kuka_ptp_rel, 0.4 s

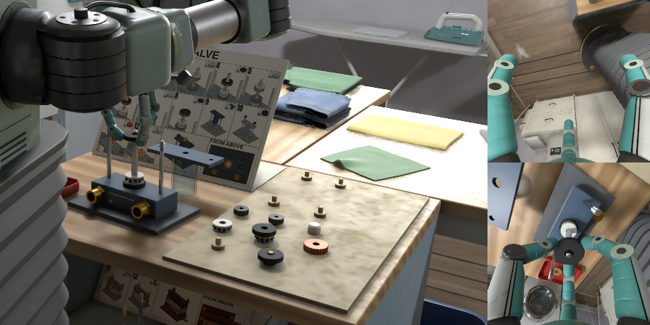R joints 98 31 -101 97 -114 99 57, 516 -138 1016, 0 0 -100, -92 38 0, 38, tips 0 -26 147, 24 14 147, -23 13 146. L joints 113 59 -83 125 -113 131 -68, 360 276 1176, 0 0 -100, 0 -100 0, 142, tips 0 82 147, 71 -41 147, -71 -41 147. Torso joints 425. Base. Camera -762 -519 1429, 94 12 -33, 15 -99 7

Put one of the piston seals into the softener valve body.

R: PTP_REL {A1 -0.56, A2 0.07, A3 -0.12, A4 0.03, A5 -0.33, A6 -0.46, A7 0.22}
R: GRIP(22.6)
